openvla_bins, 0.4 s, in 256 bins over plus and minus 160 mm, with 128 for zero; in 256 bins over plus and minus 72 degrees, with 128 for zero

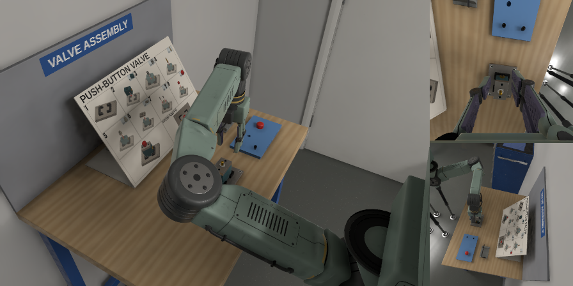R 41 -5 983, -2 74 67, 93 26 -26, 41. Base. Camera 1628, 3 -74 -67

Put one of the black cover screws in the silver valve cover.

154 99 184 128 112 114 42 128 128 128
